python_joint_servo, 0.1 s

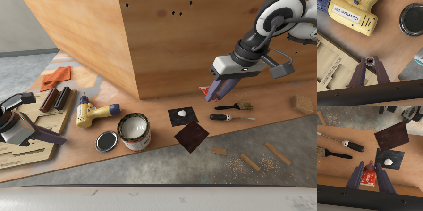R joints 117 52 -105 114 -77 85 -129, 431 -219 1059, 10 2 -99, -16 99 0, 36. L joints 119 104 -121 130 84 -85 -6, 307 406 942, 11 -8 -99, -55 -84 1, 24. Torso joints 403. Base. Head 0 52. Camera 145 0 1365, 62 0 -78, 0 -100 0
right.servo_j([2.034, 0.905, -1.836, 1.988, -1.352, 1.490, -2.253])
right.gripper.move(0.036)
left.servo_j([2.085, 1.821, -2.120, 2.265, 1.467, -1.476, -0.105])
left.gripper.move(0.024)
torso.move(0.403)
base.move(0.000, 0.000, 0.000)
head.move(0.000, 0.901)

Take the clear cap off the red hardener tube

right.servo_j([2.034, 0.904, -1.836, 1.989, -1.352, 1.490, -2.252])
right.gripper.move(0.033)
left.servo_j([2.054, 1.822, -2.146, 2.266, 1.430, -1.429, -0.102])
left.gripper.move(0.000)
